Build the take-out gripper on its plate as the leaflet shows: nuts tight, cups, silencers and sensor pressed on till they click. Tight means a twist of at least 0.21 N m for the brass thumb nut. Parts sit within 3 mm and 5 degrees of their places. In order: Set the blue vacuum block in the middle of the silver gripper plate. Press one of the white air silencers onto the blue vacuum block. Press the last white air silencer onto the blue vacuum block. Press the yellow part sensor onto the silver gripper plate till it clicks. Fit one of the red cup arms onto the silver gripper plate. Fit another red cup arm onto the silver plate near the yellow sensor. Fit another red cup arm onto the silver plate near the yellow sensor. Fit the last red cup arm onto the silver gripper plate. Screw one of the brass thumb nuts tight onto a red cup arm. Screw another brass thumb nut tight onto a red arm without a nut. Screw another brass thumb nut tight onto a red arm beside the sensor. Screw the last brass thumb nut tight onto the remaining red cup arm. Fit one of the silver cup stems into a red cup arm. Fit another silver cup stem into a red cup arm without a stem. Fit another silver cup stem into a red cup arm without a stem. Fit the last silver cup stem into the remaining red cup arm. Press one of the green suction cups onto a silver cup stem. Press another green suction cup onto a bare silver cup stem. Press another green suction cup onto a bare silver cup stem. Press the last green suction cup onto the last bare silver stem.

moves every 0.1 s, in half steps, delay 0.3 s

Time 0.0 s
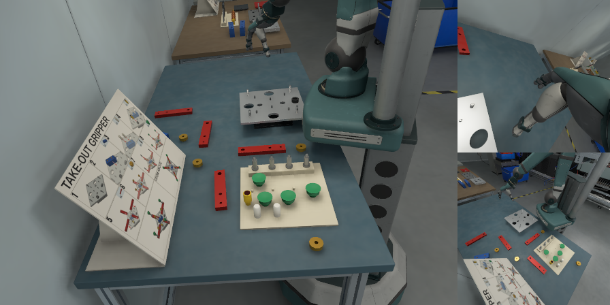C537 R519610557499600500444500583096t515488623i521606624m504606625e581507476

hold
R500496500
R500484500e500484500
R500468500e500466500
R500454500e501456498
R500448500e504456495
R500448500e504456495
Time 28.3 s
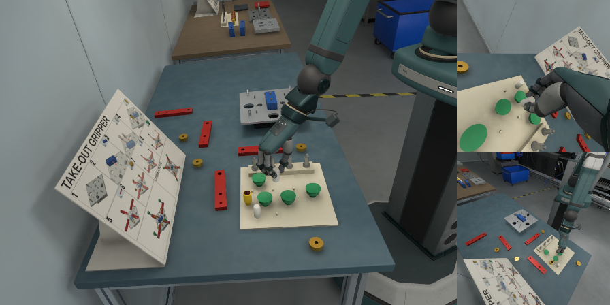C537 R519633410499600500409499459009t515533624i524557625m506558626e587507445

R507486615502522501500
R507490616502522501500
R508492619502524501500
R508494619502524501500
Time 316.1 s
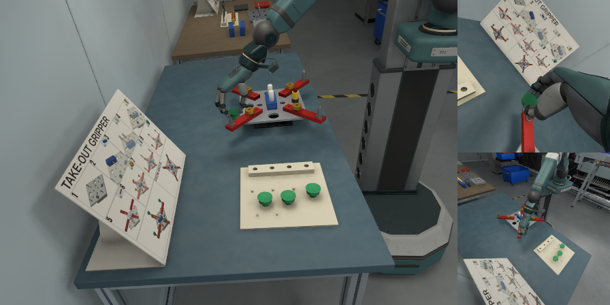C537 R493622470498600498402498478025t516527624i523566626m506567625e594524499

hold
hold
hold
hold
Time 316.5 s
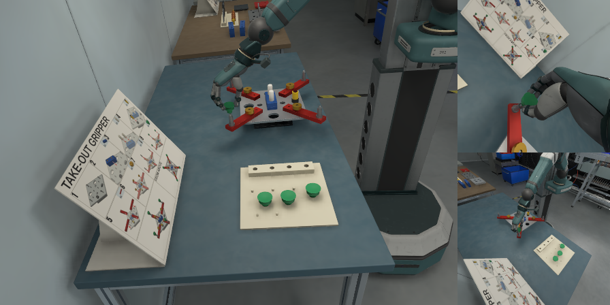C537 R490623480498600498401497484026t515526624i524567626m506567625e593525503

hold
hold
R503502499
R503506499
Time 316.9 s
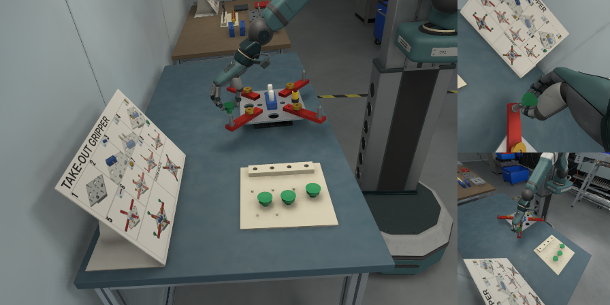C537 R490623480498600498401497484029t515524625i524568626m506568625e593525503

R503508499
R503510499
R503510499
R500510500
R500510500
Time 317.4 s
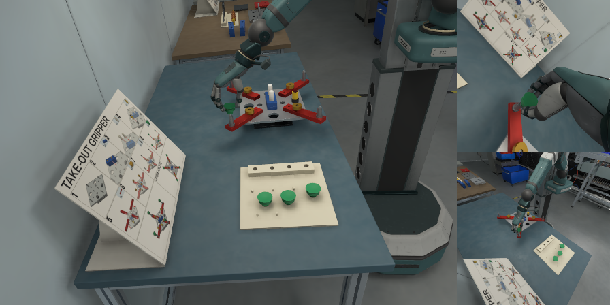C537 R490624480498600498401497484030t515523625i524568626m506569625e592525503

R500510500
R500508500
R500508500t501518495i498490497
R500508500500500500500
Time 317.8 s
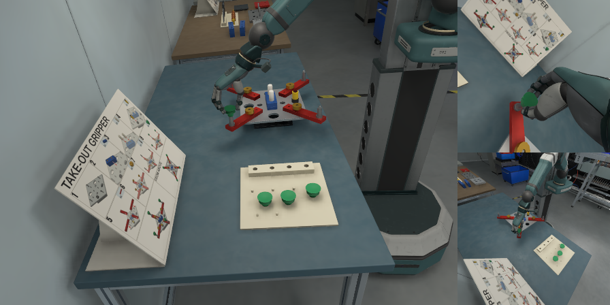C537 R490626480498600498401497484030t515523625i524569626m506569625e592526503

hold
hold
R502510501t502527492i498486496m500488496
R502514501t502532489i498483495m500485495
R502518501t502533488m500485494
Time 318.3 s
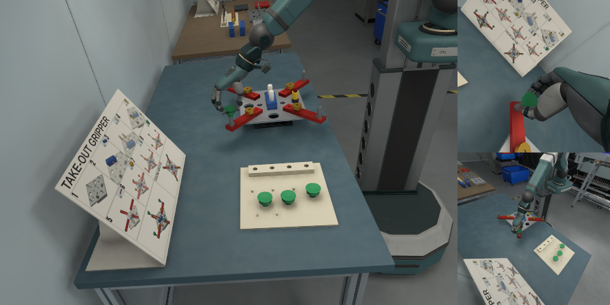C537 R490627480497600497401497484030t515523624i524568626m506569625e592527503

R502520501i498483494
R500520500t503532489
R500522500
hold
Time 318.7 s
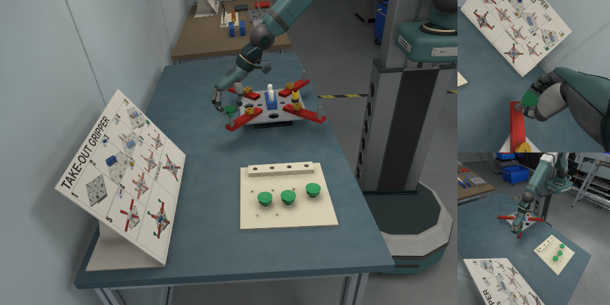C537 R490627480497600497401496484029t515525624i524568626m506568625e592527503

R503522499
R502522501
hold
R502522501
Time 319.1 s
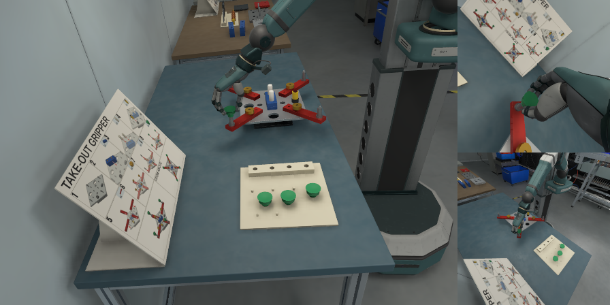C537 R490627480497600497401496484028t515524624i525567625m506568624e591528503

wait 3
R502518501t501517496i498492498m500492498
R502512501t501500500i500499500m500499500
Rt500498500i500502500m500502500
R502510501t500496500i500504500m500504500
Rt500490500i500511500m500511500
Rt500491500
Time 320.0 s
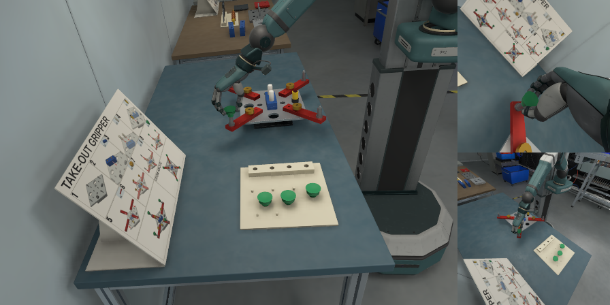C537 R490628480497600497401496484030t515523624i525568625m506568625e591528503

Rt500495500i499506500
Ri499502500
R501496496t500496500i499505500m500505500
R503474484500498500500t500493500i500508500m500507500
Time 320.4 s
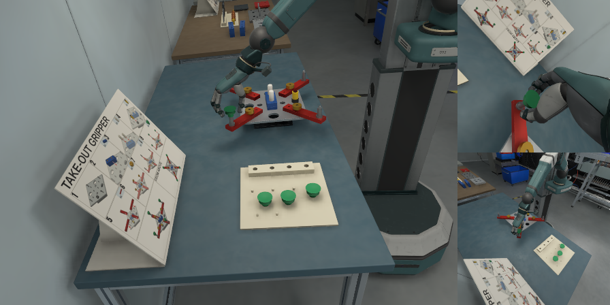C537 R490629480497600498401497484047t515515624i525577625m506577625e591528503

R507456467500494500500
R515470437500488500500
R523500415501484498500
R523518400501482498500
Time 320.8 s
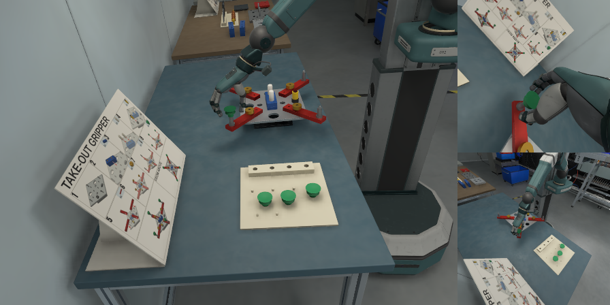C537 R490627479497600497401497484057t515511624i524583625m506583625e592527502

R524520398501484498500
R526520399500484500500
R526520399500482500500
R525520396500482500500
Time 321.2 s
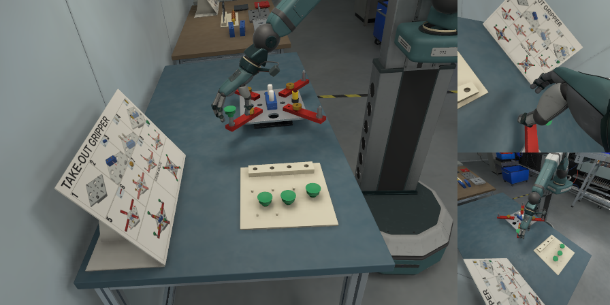C537 R494625463498600498404498474064t515507624i524586625m506586625e594526496

R525520396501484498500
R525520396501484498500
R526520399500484500500
R526520399500484500500
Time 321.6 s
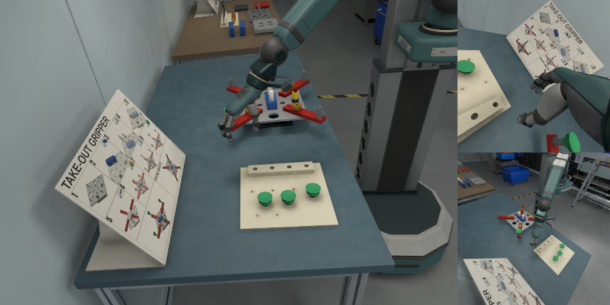C537 R499629442499600499407498462064t515507624i524586625m506586625e595531487

R526520399500484500500
R526522399500484500500
R524528405500484500500
R516542436500490500500
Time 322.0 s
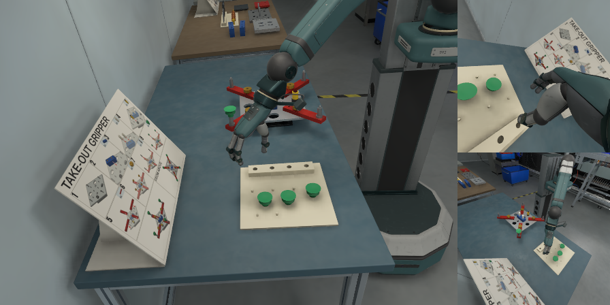C537 R505633421500600499412500452064t515507624i524586625m506586625e596538477

R509554467
R503540491
hold
R501500498499500502500
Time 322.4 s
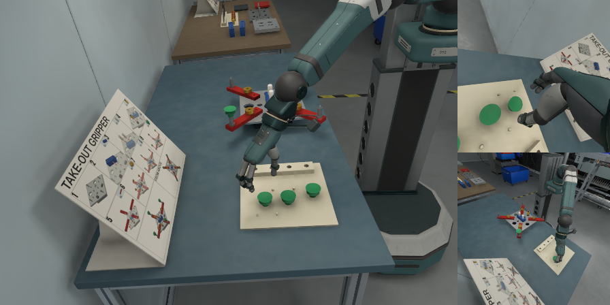C537 R509639403500600500418501443064t515507624i524586625m506586625e597551469

hold
R500500500
hold
hold
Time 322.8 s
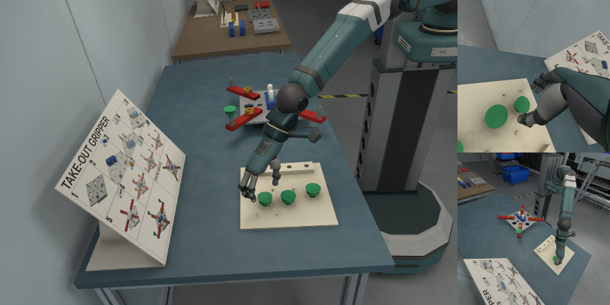C537 R509644402500600500418500443064t515507624i524586625m506586625e596555468

R504516501t500507500i500494500m500495500
R504532499500498500500
R504536499i500494500
R500528500500500500500t500504500i500496500m500496500
R500516500t500503500i500498500m500499500
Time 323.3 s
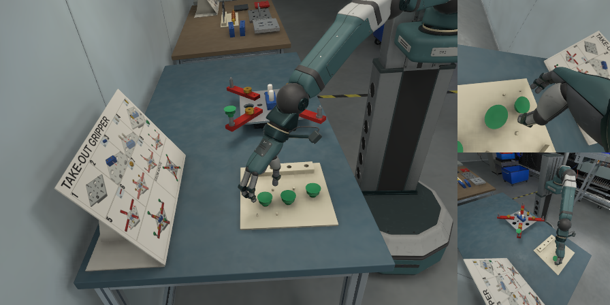C537 R510645402500600500418500443062t515509624i524585625m506585625e596555468

R500506500t500502500i500498500m500497500
Rt500505500i500497500
Rt500499500i500500501m500501500
Rt500504500i500496500m500496500
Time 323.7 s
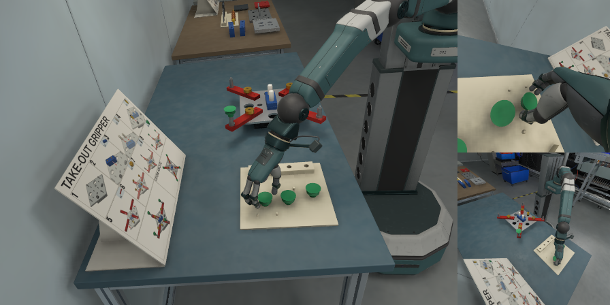C537 R510651402500600500418500442049t515515624i524579625m506580625e596559468

Rt500504500i500495500m500496501
hold
Rt500504500i500495500m500496500
Rt500504500i500495500m500495500
Ri500495500m500495500
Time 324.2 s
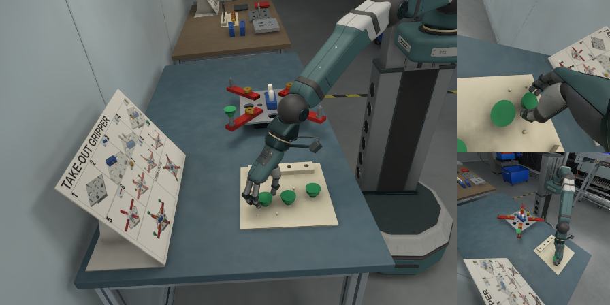C537 R510652402500600500418500442041t515519624i524575625m506576625e596559467

Rt500499500i500501500m500495500
Rt500503499i499498499m500499499
Rt501511498i499496499m500497499
Rt501514497i499494499m500496498
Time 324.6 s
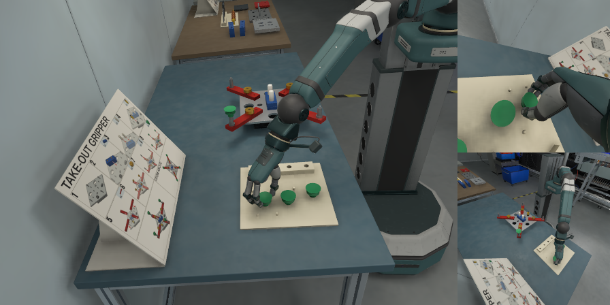C537 R510652402500600500418500442033t515522625i524570626m506571626e596559467

hold
Ri499493499m500494499
Rm500494499
Rt501511498
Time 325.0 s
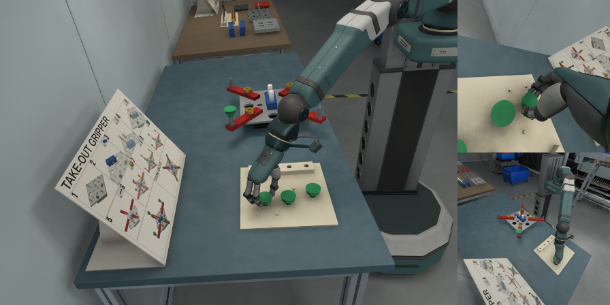C537 R510652402500600500418500442031t515524624i524570625m506570625e596559467

Rt501512498i500493499m500495498
R502494501t501513497i500493498m500494498
R503466503i499492498
R505438510t501513497m499494498
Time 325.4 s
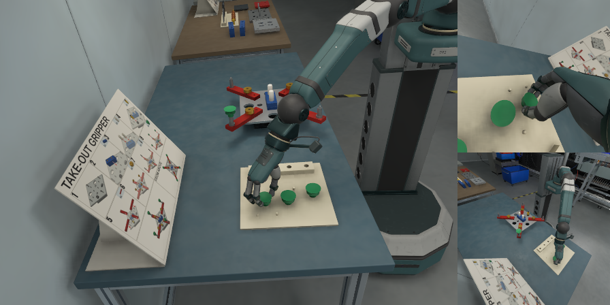C537 R510652402500600500418500442028t515525624i523568625m507569625e596559467

R524434536500502500500t501514497m499493498
R546450564500504500500t501515496i499492498
R556462583500506500500t501515496
R561468588500506500500t501516496i499491498m500493498
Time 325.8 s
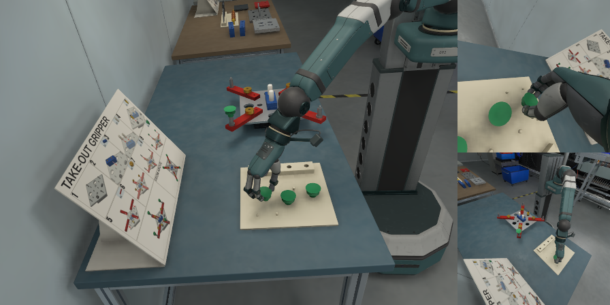C537 R511645403500600500418500442027t515526624i523567625m507568625e597553468

R561472588501506498500t501515496
R560472590503506499500
R560472590501508498500
R560474590501508498500
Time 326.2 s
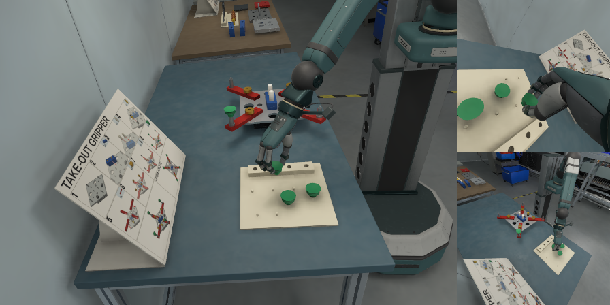C537 R521636418499600499416498445025t515527624i523567625m506567625e602529475

R560474590501508498500
R560474590500508500500
R559472592500510500500
R560472590501510498500
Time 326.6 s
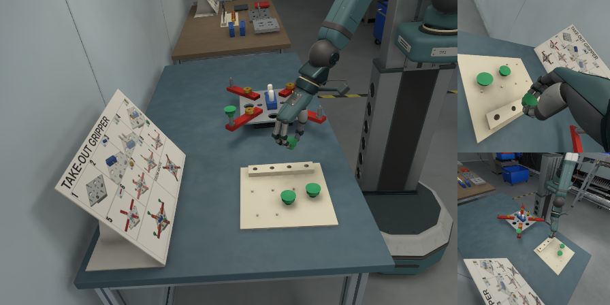C537 R534631437498600499413498450024t515527624i523566625m506567625e609513484

R560472590501512498500
R559474592501512498500
R558474591500514500500
R555478586500514500500
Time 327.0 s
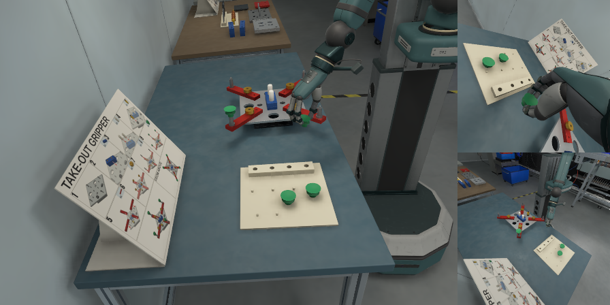C537 R546625455498600499410498456024t515527624i523566625m506567625e618501494

R543502567503512499500
R527524545
R511526523503504499500
hold
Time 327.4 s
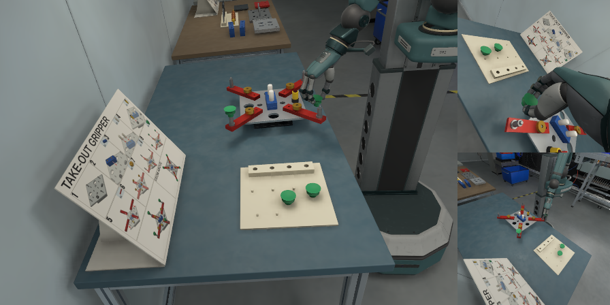C537 R559619473497600499406497465024t515527624i523566625m506567625e628492503

hold
R499498502
hold
hold
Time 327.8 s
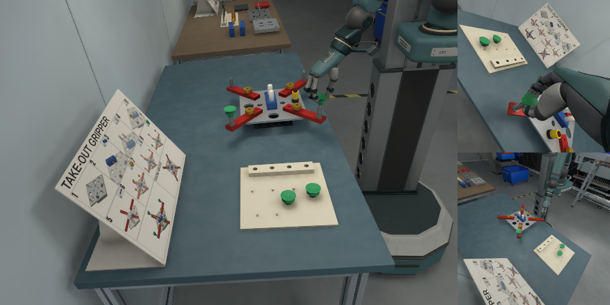C537 R562623479498600500405498468025t515526624i523566625m506567625e627492504

hold
R500500500500500500500
R498504499
R498508499
